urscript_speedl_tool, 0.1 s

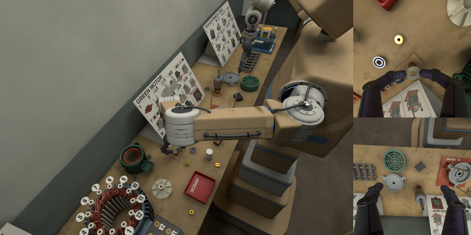R 297 644 906, 0 100 0, -49 0 -87, 126, tips 0 -72 146, 0 72 146. L -76 824 503, 0 100 0, -93 0 -36, 24, tips 0 22 130, 0 -18 130. Base. Camera 862, -7 76 65, 100 9 0

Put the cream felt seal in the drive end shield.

speedl(in_tool([0.000, 0.000, 0.000, 0.00, 0.00, 0.00]), a=5) # right
rq_move(0) # right
set_thumb([0.000, 0.000, 0.000]) # right
set_index([0.000, 0.000, 0.000]) # right
speedl(in_tool([-0.005, 0.001, -0.011, 0.00, 0.00, 0.00]), a=5) # left
rq_move(236) # left
set_thumb([0.000, 0.000, 0.000]) # left
set_index([0.000, 0.000, 0.000]) # left
set_base([0.000, 0.000, 0.00])
